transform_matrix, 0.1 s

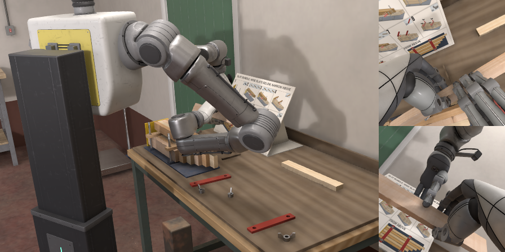R 516 -185 217, 80 -17 -57, 54 -19 82, 30, tips 15 27 134, 24 74 135, 6 74 135, -11 74 131. L 546 -151 226, -57 11 -82, -77 27 57, 12, tips 16 -36 134, 24 -64 135, 6 -64 135, -11 -64 132. Base. Camera -906 -996 716, 79 54 -31, 54 -84 -8
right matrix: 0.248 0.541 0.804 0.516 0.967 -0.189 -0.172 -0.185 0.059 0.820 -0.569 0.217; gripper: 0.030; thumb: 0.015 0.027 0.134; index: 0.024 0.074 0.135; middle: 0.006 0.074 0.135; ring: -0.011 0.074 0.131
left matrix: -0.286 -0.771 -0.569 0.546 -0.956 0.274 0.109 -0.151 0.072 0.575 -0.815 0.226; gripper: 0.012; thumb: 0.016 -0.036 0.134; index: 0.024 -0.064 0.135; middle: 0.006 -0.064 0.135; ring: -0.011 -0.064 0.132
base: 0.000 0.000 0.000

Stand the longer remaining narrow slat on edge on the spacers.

right matrix: 0.249 0.540 0.804 0.516 0.967 -0.188 -0.173 -0.185 0.057 0.821 -0.569 0.217; gripper: 0.015; thumb: 0.014 0.044 0.129; index: 0.024 0.065 0.132; middle: 0.006 0.069 0.133; ring: -0.011 0.071 0.130
left matrix: -0.285 -0.771 -0.569 0.546 -0.956 0.273 0.109 -0.151 0.071 0.575 -0.815 0.226; gripper: 0.000; thumb: 0.017 -0.057 0.127; index: 0.023 -0.052 0.131; middle: 0.006 -0.058 0.133; ring: -0.011 -0.059 0.130
